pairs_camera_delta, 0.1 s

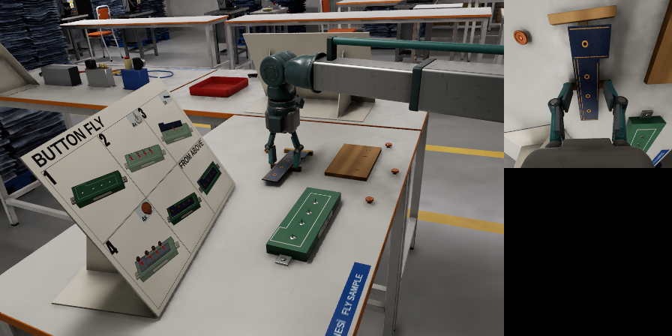R 82 -19 1032, 8 89 44, 88 14 -44, 53. Base. Camera 468, -8 -90 -44

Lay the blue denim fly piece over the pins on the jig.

position x=-1 y=+0 z=-1 rotation rx=-0.4 ry=+0.2 rz=-0.3 grip=-40
